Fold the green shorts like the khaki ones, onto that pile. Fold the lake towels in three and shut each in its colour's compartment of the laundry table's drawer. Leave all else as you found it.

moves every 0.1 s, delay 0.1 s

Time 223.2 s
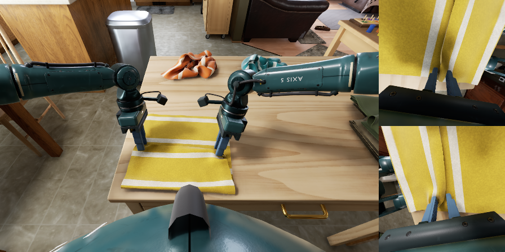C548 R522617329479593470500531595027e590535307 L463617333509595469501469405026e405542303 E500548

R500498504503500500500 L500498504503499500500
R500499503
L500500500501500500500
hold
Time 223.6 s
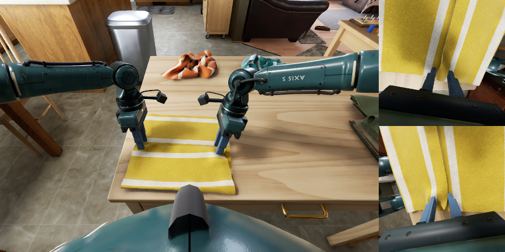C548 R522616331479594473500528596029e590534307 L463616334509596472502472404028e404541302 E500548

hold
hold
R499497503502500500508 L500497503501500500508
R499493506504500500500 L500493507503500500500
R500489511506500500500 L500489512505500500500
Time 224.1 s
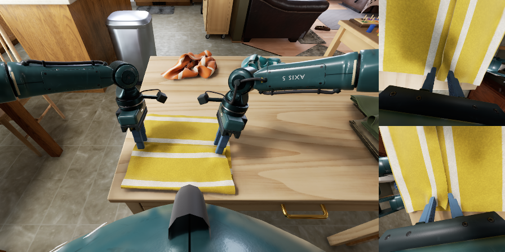C548 R521616331479594474500526596035e590534307 L463616335509596473501473404028e404541302 E500548

R500487515507500499500 L501488515507500500500
R500487520507501499500 L501488520507501500500
R500490522506501499500 L501490522506502500500
R501492524505502499500 L502492525506502500500
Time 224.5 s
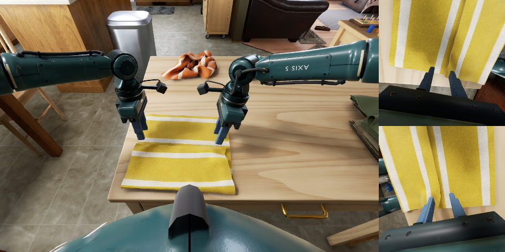C548 R521610339480597484501517599037e590531307 L464611342509598482500482402036e404539303 E500548

R502493525505502499500 L502493526505502500500
R503494525505502499500 L502493527505501500500e512496506
R504495526505502499500 L502494527505501500500e513495506
R504495527505503499500 L502495529505502500500
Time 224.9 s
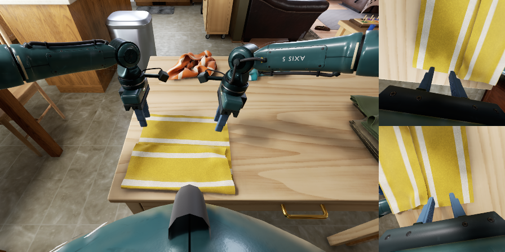C548 R522608349481598491504510599037e587530308 L464608354509599490498490401036e409538305 E500548

R504496527505503499500 L502497529505502500500
R504497525505502499500 L502498527505502499500
R504499522504502499500 L502499523504502499500
R503500517503501499500 L502500517503501500500
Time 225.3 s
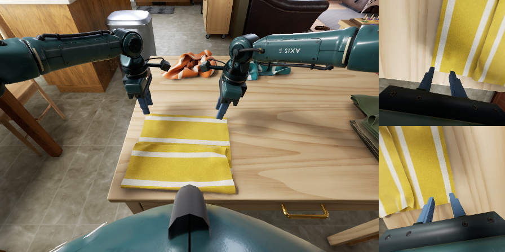C548 R524606360482598499507503600037e584530309 L465606365509599496495496400036e415537308 E500548

R502500512502501499500 L501500512
L500500507502500500500
R500500502
hold
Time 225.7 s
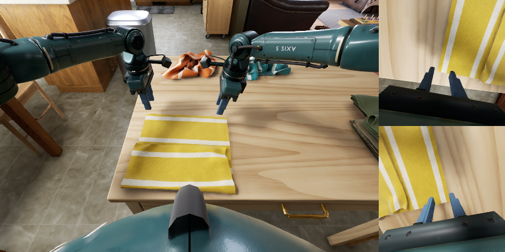C548 R525606365483599501509500600037e582530310 L465606370509600499494499400036e419538309 E500548

hold
R500503500 L500502500
R500506500 L500505500
R501510501e499502500 L501510499
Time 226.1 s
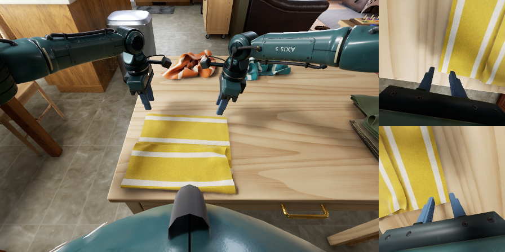C548 R525606365483599501509500600037e582531310 L465606370509600499494499400036e419538309 E500548

R501512502e498505501 L500513499
R501515502e497506501 L500516500
R501517503 L500517500
R501516502 L500516499
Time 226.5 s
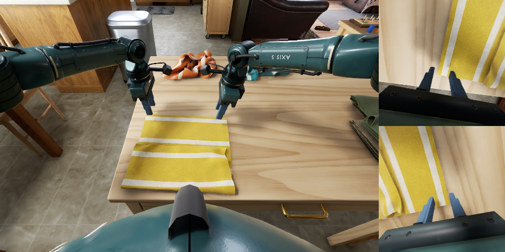C548 R525612365483599501509500600037e581533310 L466613370509600499494499400036e419541309 E500548

R501513501 L500514499
R500510501 L501511500
R500507501 L500508500
R500504501
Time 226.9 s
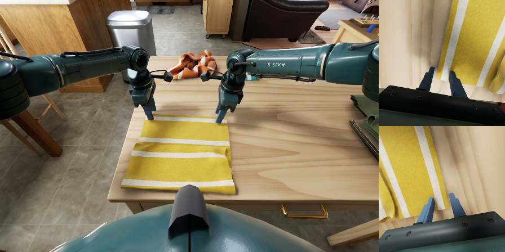C548 R525618366483599501509500600037e579537311 L466618369509600499494499400036e420545309 E500548

hold
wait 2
L500501500
R500501500 L501502500
R499503500 L501503500
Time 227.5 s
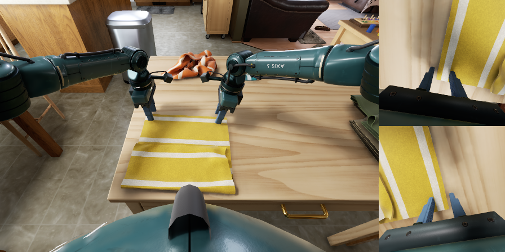C548 R525618366483599501509500600037e579537311 L466619369509600499494499400036e420545309 E500548

R499504500 L500503500
R499504500 L500504500
R500504500 L500504500
R500504500 L501504500
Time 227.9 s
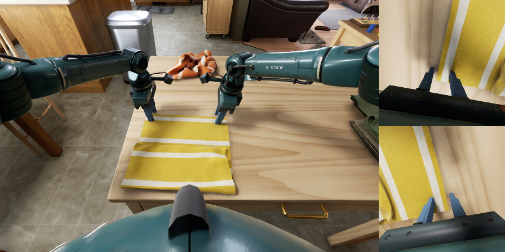C548 R525620366483599501509500600037e579538311 L466620370509600499494499400036e421546309 E500548

R499504500
R499504500500500501494 L501504499499501500495
R500504499
R500504498500500500491 L500504498500500500490
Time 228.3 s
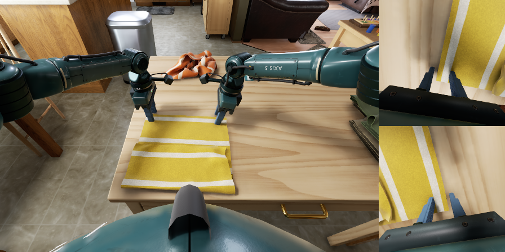C548 R525620366483599501509500600035e579538312 L466620370509600498494499400036e421546310 E500548

R500504498 L500504498
R500504499500500500492 L500504498500500500493
R500504498 L500504498500500500500
R501504498500500500495 L500504498500500500494
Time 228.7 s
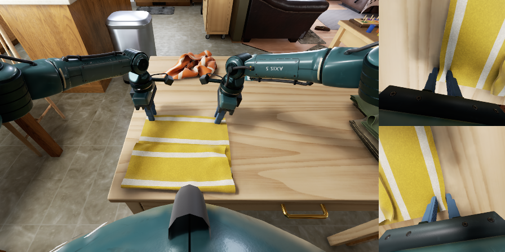C548 R525620366483598501509500600019e579538311 L466620369509600498494499400020e421546310 E500548

R501504497 L500504497
R501504498500499500494 L499505497500500500494
R500505497 L499504497
R500504498500500500497 L499505496499500500496
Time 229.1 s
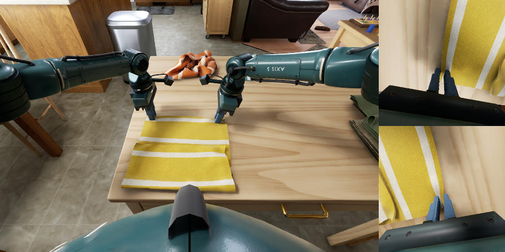C548 R525620365482598501508500600009e580538311 L466620368509600499494500400011e420546309 E500548

R501504498
R501505498 L500505496
R501504498 L500505496
R501504498
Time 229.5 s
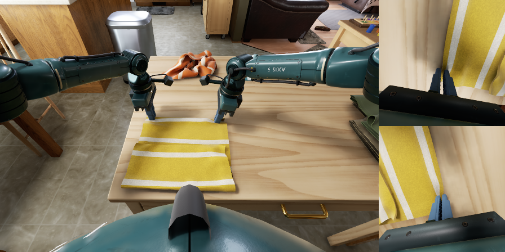C548 R524620364482598502508500600004e580538311 L466620368509600499494500400008e419546309 E500548

L499505497
R501505498
hold
R501504498
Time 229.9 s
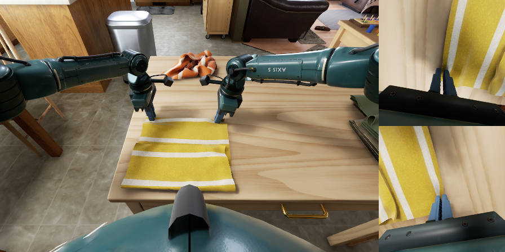C548 R524620364482598502508500600004e581537311 L466620367509600499494500400007e418546309 E500548

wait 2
R501502497499500499500 L499502497
R501498496 L500499495
R501493494499499499500 L500495494
R501488493 L500490492499499500500
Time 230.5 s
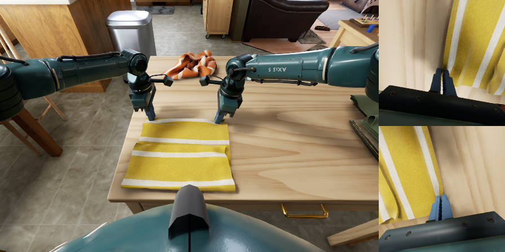C548 R525619362483599501508501600003e582536310 L466619366509600499494499400006e417545308 E500548

R500485490 L499486490
R499483488 L499485489500500500495
R500483487 L499484488500500501500
R499483487 L500484487
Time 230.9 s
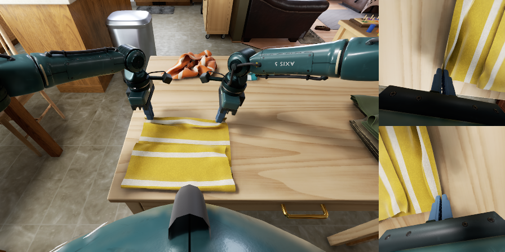C548 R525613359483599501507501600003e584532309 L466614362509600498494499400003e413542307 E500548

R499484486 L499484487
R498484486 L499484486
R499485486 L499484486e489488494
R499486486 L499484486e491487495
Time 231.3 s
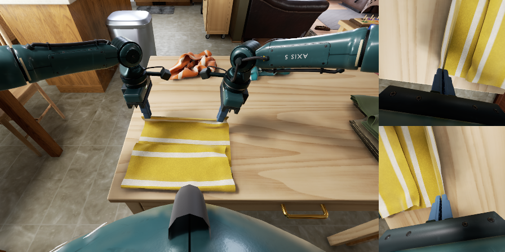C548 R524606353483599501507501600003e588527307 L466607356509600498494499400003e409538305 E500548

R498486486499499500500 L499485485
R498486485 L499486485
R499485485e505486495 L499486485499499500500
R499486485 L499487484
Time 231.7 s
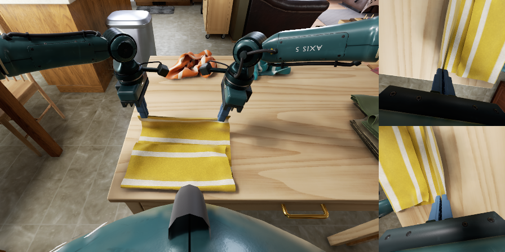C548 R524599347483599500507501600003e591522305 L465600350509600498495499400003e404533302 E500548

R499486486500499500500 L499487484
R499488485 L499487485
R499488486 L499488486500499500500
R499490488 L499490487
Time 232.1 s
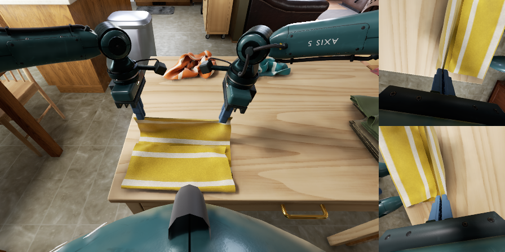C548 R523594340483599500506501600003e594518302 L465595343509600498495498400003e400530300 E500548

R499493491 L499492490
R499495494 L500495493
R499497497
hold
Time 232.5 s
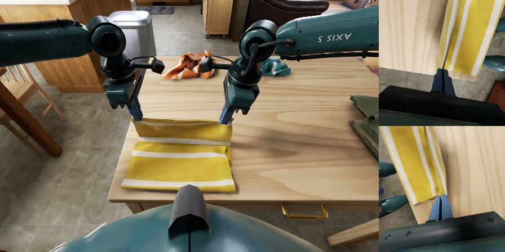C548 R523591336483599500506501600003e595516301 L465591339509600498496499400003e398529298 E500548

hold
L500500500
hold
hold
